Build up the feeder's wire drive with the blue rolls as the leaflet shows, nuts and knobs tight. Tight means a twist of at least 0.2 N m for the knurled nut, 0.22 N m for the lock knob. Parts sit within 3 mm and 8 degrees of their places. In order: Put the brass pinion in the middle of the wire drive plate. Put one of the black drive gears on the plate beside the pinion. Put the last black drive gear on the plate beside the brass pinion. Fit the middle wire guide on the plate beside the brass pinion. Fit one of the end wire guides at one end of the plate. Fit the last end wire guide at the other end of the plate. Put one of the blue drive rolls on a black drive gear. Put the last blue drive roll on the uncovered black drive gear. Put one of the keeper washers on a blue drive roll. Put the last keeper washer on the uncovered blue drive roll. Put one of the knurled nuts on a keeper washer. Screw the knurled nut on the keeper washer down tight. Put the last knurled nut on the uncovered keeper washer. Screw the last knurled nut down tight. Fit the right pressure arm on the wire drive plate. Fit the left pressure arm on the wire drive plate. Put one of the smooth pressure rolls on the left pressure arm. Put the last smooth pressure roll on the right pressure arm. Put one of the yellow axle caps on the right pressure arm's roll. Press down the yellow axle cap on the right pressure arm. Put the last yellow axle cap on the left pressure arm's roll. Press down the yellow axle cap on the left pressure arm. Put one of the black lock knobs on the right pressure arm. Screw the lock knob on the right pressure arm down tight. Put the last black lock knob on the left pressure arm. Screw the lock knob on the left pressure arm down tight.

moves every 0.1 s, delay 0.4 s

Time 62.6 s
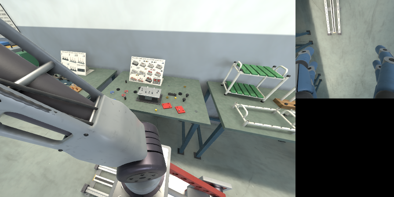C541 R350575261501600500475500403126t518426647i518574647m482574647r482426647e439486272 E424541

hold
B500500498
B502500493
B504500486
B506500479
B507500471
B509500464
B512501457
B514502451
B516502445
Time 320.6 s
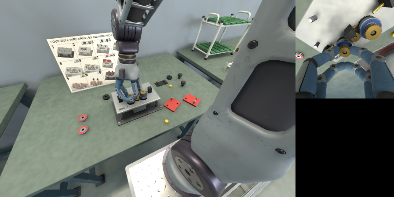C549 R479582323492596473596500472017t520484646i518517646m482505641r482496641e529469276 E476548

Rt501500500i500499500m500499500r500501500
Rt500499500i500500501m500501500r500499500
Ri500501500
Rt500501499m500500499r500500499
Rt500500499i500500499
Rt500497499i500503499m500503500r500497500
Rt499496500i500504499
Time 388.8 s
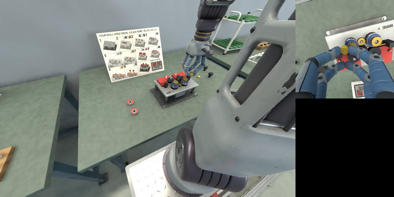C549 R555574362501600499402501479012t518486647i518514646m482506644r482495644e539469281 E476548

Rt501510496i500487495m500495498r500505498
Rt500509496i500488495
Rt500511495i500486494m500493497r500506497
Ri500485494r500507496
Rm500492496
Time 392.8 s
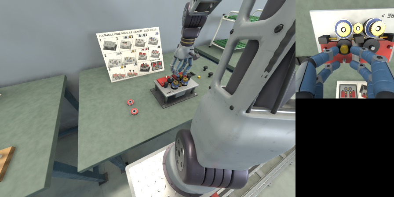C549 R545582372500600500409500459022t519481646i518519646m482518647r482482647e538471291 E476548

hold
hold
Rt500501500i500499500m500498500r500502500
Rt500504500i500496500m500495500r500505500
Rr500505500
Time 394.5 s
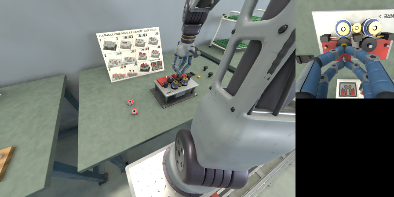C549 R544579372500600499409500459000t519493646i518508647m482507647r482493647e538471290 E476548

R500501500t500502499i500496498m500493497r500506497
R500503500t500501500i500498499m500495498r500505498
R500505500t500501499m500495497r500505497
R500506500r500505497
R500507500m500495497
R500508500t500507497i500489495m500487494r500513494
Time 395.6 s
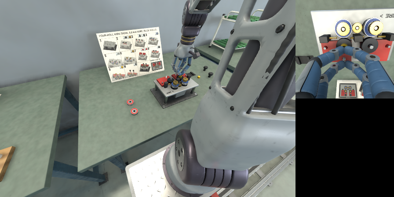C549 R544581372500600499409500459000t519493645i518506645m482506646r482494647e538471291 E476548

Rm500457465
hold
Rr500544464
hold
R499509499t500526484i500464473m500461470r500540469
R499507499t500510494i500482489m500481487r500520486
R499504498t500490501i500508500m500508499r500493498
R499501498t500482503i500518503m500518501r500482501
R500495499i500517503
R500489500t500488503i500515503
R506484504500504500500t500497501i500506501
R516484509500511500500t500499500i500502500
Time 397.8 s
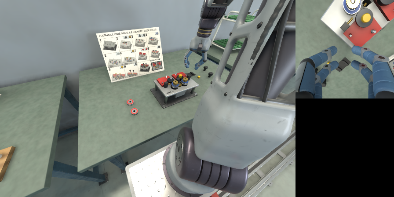C549 R567577384500600499410500544029t519477647i518523646m482522647r482477647e545475301 E476548

R538525520500550500500
R533527518500539499500
R524526513500525499500
R513522507501512499500
R505515502501504500500
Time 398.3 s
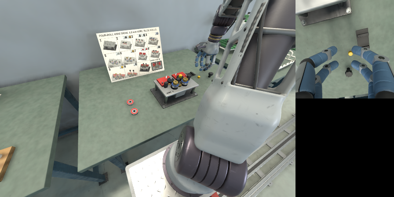C549 R588587395499600500487500599030t519477647i518523646m482522647r482477647e556483316 E476548

R501507500
hold
hold
R500502500
R500505500
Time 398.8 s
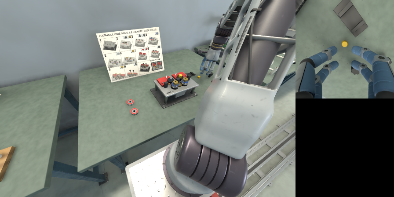C549 R598598400499600500527500596030t519477647i518523646m482522647r482477647e564490325 E476548

R500510500
R500513500
R500516501
R500516501
R500515500
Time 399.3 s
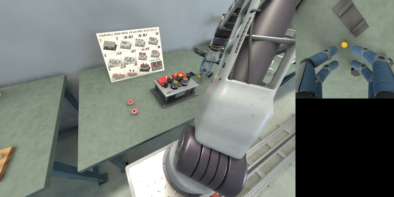C549 R599599400499600500527500596030t519477647i518523646m482522647r482477647e564491325 E476548

R500512500
R500509500
R500507500
R500504500
hold
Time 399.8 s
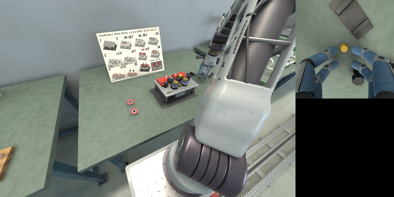C549 R599607400499600500527500596030t519477647i518523646m482522647r482477647e565493328 E476548

hold
Rt500502500i500499500m500498500r500502500
Rt500506500i500495500m500495500r500506500
Ri500492500
Rt500506500i500495500m500495500r500506500
Rt500506500i500495500m500495500r500506500
Ri500496500m500495500
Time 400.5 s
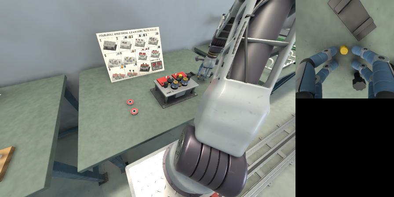C549 R599610400499600500527500596029t519477647i518523646m482522647r482478647e566494329 E476548

Rt500506497i500491497m500492497r500509496
Rt500515492i500477489m500479490r500521489
Rt500520490i500470484m500475486r500526485
Rt500516492i500474487m500484491r500516491
Rt500517492m500484492r500516492
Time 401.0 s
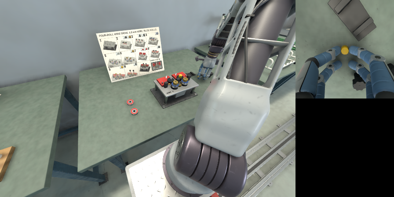C549 R599610400499600500527500596015t519485647i518517647m482515647r482486647e566494329 E476548

Rt500514494i500479491m500488495r500512495
Rt500509497i500487495m500496499r500504499
Rt499507498i500489497m500498500r500502500
Ri500490496m500498499r500502499
R500499500t500507497i500490497m500498499r500501499
R500497500t500506498i500491497m500499500
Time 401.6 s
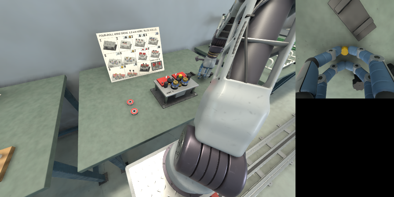C549 R599610400499600500527500596011t519487646i518514646m482506643r482495643e566494329 E476548

R499491500i500492497m500500499r500499500
R497484498500499500500t500505498m500501500
R488476494500493500500i500493498
R477471488500485500500
R464465482500470500500t500506498i500492497m500499500r500501500
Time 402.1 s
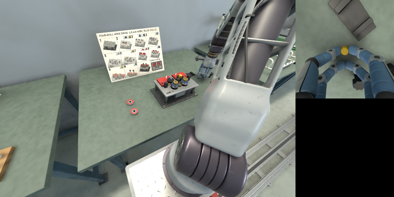C549 R599609400499600500527500596013t518486647i518515646m482508644r482494644e566494329 E476548

R456463478500458499500
R450463475499450499500i500491497r500502500
R448466473499448500500t500508497i500489496m500497499r500503499
R446468472499448500500m500496498r500504498
R445470471499448500500t500509496i500488495m500495498r500504498
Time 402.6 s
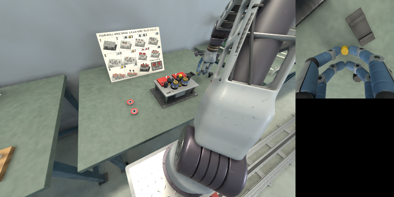C549 R592599397499600500513500599013t518486647i518515647m482509644r482493644e559486321 E476548

R443473471499448500500t500510496i500486495m500494498r500506498
R443477471499448501500t500511495i499485494m500493497r500507497
R442482471499450501500t500511496
R443489471499453500500t500510496r500506497
R451501475499464500500
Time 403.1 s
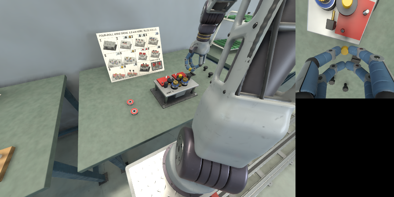C549 R564580383501600500427501568012t518486647i518515646m482507644r482494643e544474301 E476548

R463513481499477501500i499486495m500495498r500505498
R479520490499490501500i499486495
R490518496500496501500t500508497i499489496m500497499r500503499
R497511499t500505499i499492498m500501501r500499501
R500504500t500504499i499494498m500502501r500498501
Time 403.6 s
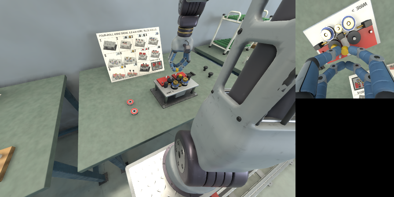C549 R537573368501600500400501493012t518487647i518515646m482507644r482495643e536470283 E476548

Ri499494498
Ri499493498
Ri499493498
hold
R501501499
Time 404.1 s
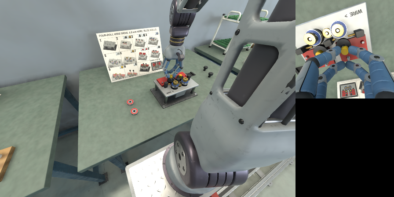C549 R531579366500600499401500483013t518486647i518515647m482508645r482494645e535470284 E476548

Ri499494498m500501500r500499500
R502501500t500504498i499494498r500498500
R501501500i499495498
R501502500i499494498r500499500
R500503500500496500500i499493498m500499500r500501500
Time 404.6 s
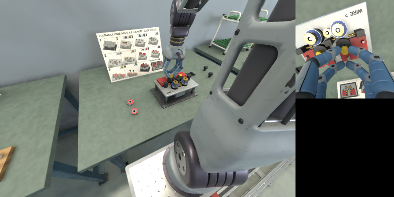C549 R531579366500600499401500483013t518486647i518515647m482509645r482493645e535470284 E476548

R499505500500489500500t500505498i499492497
R497506499500484500500t500506498i499492497m500498499r500502499
R497507499500482500500i499492497
R498506500500485500500i499493498r500501500
R499505500i498493497
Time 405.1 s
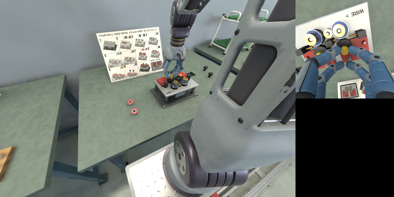C549 R532580366500600499401500483013t518486647i518515647m482510645r482491645e535470284 E476548

Rt500505498i498492497
Ri498492497
Rt500506498i498491497m500498500r500502499
Rt500508497i498489496m500497499r500504498
Rt500509497i498487496m500495498r500505498
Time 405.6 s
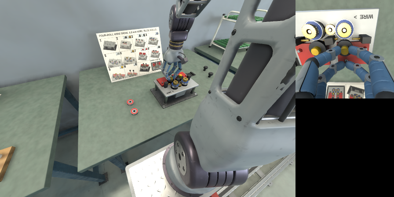C549 R531583365500600499409500459013t518486647i518515647m482508644r482493645e535470286 E476548

Rt500507498i499490497m500496499
Rt500502499i500497499m500499500r500501500
Rt500499500i500501500m500501500r500499500
Rm500501500r500498500
Rt500499500i500501500m500502500r500498500
Rt500499500i500501500m500502500r500498500
Rt500497500i500503500m500504500r500497500
Rt500496500i500504500m500504500r500496500
Rt500497500i500503500m500505501r500494501
Rt500499500i500501500m500506502r500493502
Ri500499500r500494502
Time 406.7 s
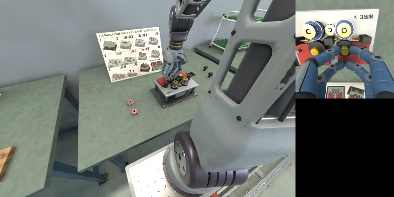C549 R531584365500600499409500459017t519484647i518517647m482509645r482492644e535470286 E476548

R500499500m500504501r500496501
Rr500497501
R500498500
R500498500m500501500r500499500
R499496500
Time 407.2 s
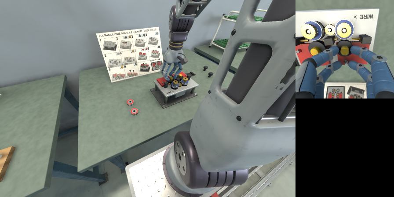C549 R531584365500600499409500459023t519481647i518520647m482516646r482484646e535470286 E476548

R498495501
R498493501
R499493501
R500493500
R500496500
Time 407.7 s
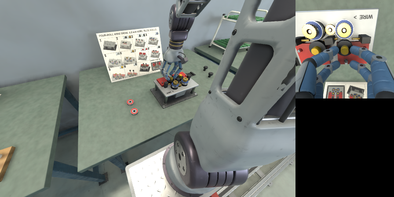C549 R531583365500600499409500459022t519481647i518519647m482519646r482481647e535470285 E476548

R500498500
hold
hold
Rt500505500i500496500m500497500r500503500
Rt500506500i500495500m500495500r500505500
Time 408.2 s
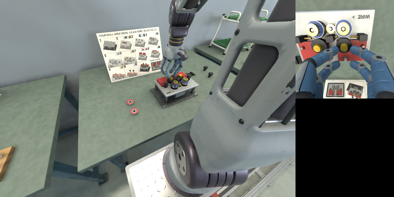C549 R530579365500600499409500459022t519481647i518519647m482519646r482481646e535470284 E476548

R501500500t500506500i500494500
Rt500506500i500494500m500495500r500505500
Rt500506500i500494500m500495500r500505500
Rt500506500i500494500m500495500r500505500
Rt500506500i500494500m500495500r500505500
Ri500494500m500495500r500505500
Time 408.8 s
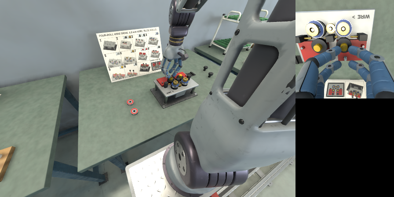C549 R530579366500600499409500459014t519485647i518516647m482516647r482485646e535470284 E476548

Rm500495500r500505500
Rt500504498i500495498m500497499r500503499
Rt500505498i500493497m500496498r500504498
hold
Rt500505498i500492497m500495498r500505498
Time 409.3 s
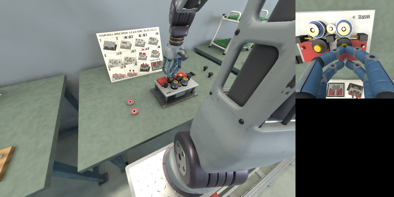C549 R530579365500600499409500459000t519494648i518508648m482508647r482492647e535470284 E476548

R500501500
R500503500i500493497
R500505500m500496498r500504498
R500507500t500504498
R500509500t500509495i500486493m500488495r500512495
R500511499t500522487i500468480m500471482r500529482
R500512500t500532477i500456465m500459467r500541467
R499513499t500533477i500455464m500458466r500542466
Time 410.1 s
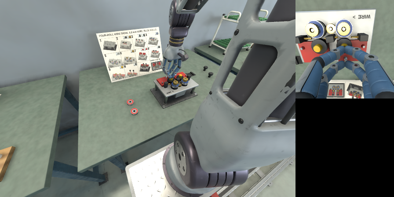C549 R530580366500600499409500459000t519495647i518507647m482506646r482494646e535470284 E476548

Ri500456465r500541466
Rt500531478
Rm500459467
hold
hold
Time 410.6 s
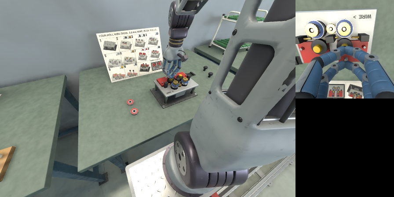C549 R530581366501600499409500459000t519497645i518505646m482505645r482496645e535470286 E476548

R499510499t500527482i500460471m500463472r500536472
R499507499t500508493i500482488m500484489r500516489
R499503499t500484501i500511500m500512500r500487500
R500499499t500476501i500523501m500523501r500477501
R501491500
R503485501501500500500t500487501i500515502
R511484506t500497501
R523486512501499500500
R539491520502498501500
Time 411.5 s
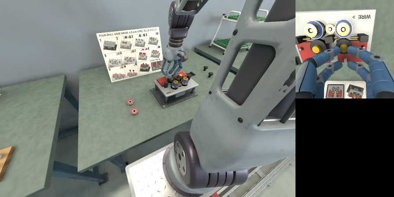C549 R530581365500600499409500459023t519479646i518518646m482518646r482481646e535470285 E476548

R550496525502498501500
R557502529503498501500
R560504531503498501500
R561507531504497501500
R561510531504497501500
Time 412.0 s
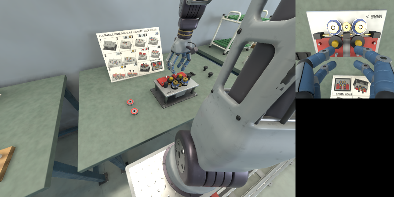C549 R541574371499600501409500458039t519472647i518527647m482528646r482472646e537470285 E476548

R560512530504497501500
R560514531504498501500
R559515530504498501500
R559517530504498501500
R557519529504497501500
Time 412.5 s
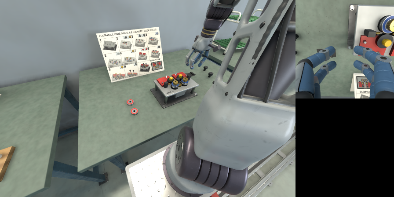C549 R571577386496600506411499454039t519472647i518527647m482528646r482472646e546474299 E476548

R555522528504498501500
R546523524503498500500
R536523519502499500500
R521520511
R510517505
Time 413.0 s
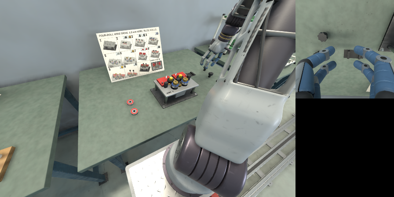C549 R597584400492599511413499450039t519472647i518527647m482528646r482472646e562484316 E476548

R502510501
hold
hold
hold
R499501500
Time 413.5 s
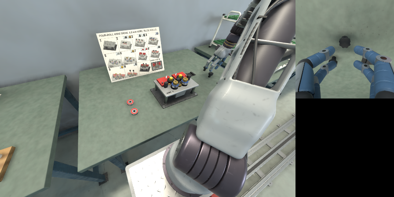C549 R613595408491599514414500449039t519472647i518527647m482528646r482472646e573495326 E476548

R499503499
R499506498
R499509498
R500511499
R500512500
R500511500
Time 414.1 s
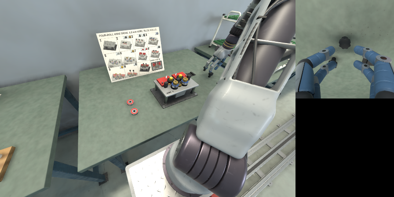C549 R613596408492599514414500449039t519472647i518527647m482528646r482472646e573495326 E476548

R500510500
R500507500
R500504500
hold
hold
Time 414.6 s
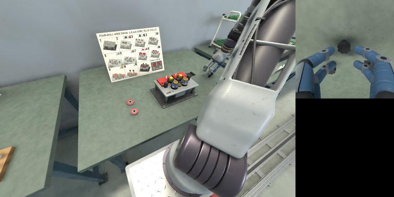C549 R613601408492599514414500449039t519472647i518527647m482528646r482472646e574496327 E476548

Rt500503499i500498499m500499500r500501500
Rt500506499i500495499m500495500r500505500
Ri500495500m500492500r500508500
Rt500504500m500496500r500504500
Rt500504500i500496500m500495500r500504500
Rt500504500i500495500m500496500r500504500
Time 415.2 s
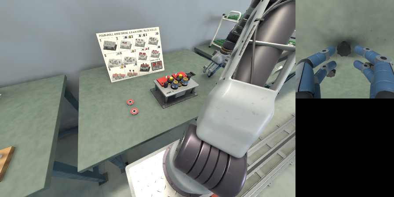C549 R613603408492599514414500449038t519473647i518527647m482528646r482472646e574497328 E476548

R500501500t500499500i500498500m500499500r500501500
Rt500511496i500482494m500484494r500516494
Rt500524489i500467483m500469484r500531484
Rt500530485i500461477m500464478r500536478
Rt500526487i500465481m500479488r500521488
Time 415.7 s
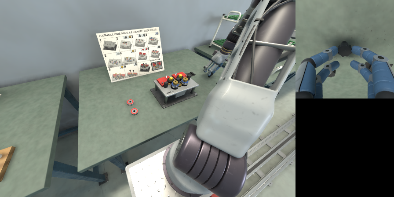C549 R613603408492599514414500449026t519480647i518522647m482519646r482480646e574497328 E476548

Rt500525489i500467484m500482491r500518491
Rt500522491i500469486m500484493r500516493
Rt500521492i500471487m500486494r500514494
R500499500t499519493i500473488m500488494r500512494
Rt499516494i500476490m500491496r500509496
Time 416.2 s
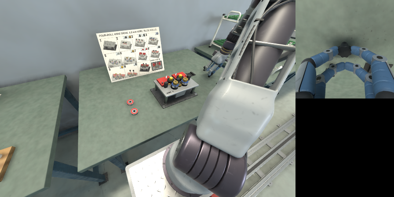C549 R613604408492599514414500449021t519481645i518519645m482505640r482495640e574497328 E476548

Rt500513495i500480493m500495498r500505498
R500499500t500511496i500484494m500498499r500501499
R500496500t500509497i500487496m500501500r500499500
R499491500t500508498i500489497m500502501r500498501
R497485499t500507498i500490497m500503501r500497501
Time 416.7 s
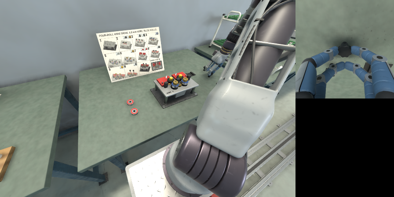C549 R613603408492599514414500449022t518481646i518519646m482505642r482494642e574497328 E476548

R487478495
R476473491500498500500t500507498i500491497m500503501r500497501
R461469486500495500500t500506498i500492498m500503501
R451469482500492500500r500498501
R444469479500491500500t500505498i500493498m500502501r500498501
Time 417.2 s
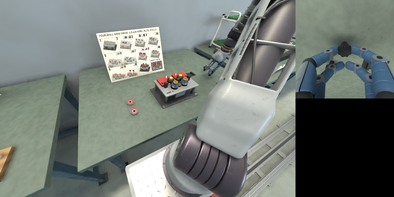C549 R612599407492599514414500449023t518480647i518520647m482508643r482491643e573495327 E476548

R443472478499491500500t500506497i500491497r500499500
R441474478499491501500t500507498i500490497m500499500r500501500
R440476478499491501500t500508497i500488496m500497499r500503499
R440477478500491501500t500511496i500484494m500493497r500507497
R440480478500491500500
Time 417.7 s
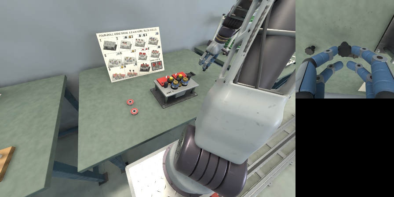C549 R590584399491599514420501440024t518480647i518520647m482512644r482488644e560483315 E476548

R439483477500491501500t500510497i500486495m500497499r500503499
R441488478500492501500t500509497m500499500r500500501
R449496481500494501500i499487496m500501500
R460504485499496501500t500508497i499488496m500501500r500499500
R476510492499498501500i499489497m500502501r500498501
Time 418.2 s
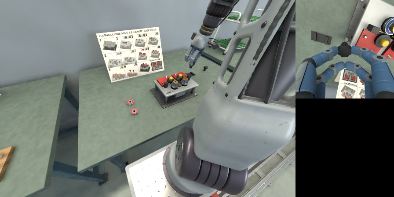C549 R560573388489599512430501428023t518481646i518520646m482507643r482493642e546474298 E476548

R489512497t500507498i499490497m500502501r500497501
R497510499i499490497
Ri499490497r500499500
hold
Ri499490497m500501500
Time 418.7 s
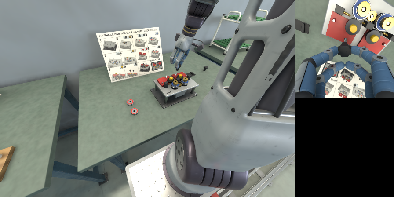C549 R540573380488599511436500423023t518481646i518520647m482508643r482491643e539471289 E476548

Ri499490497
Ri499490497
R501501500i499490497
hold
R501502500i499489497m500499500
R500504499500496500500i499489497
R499506499500489500500i499489497r500501500
R499507498500484500500i499489497
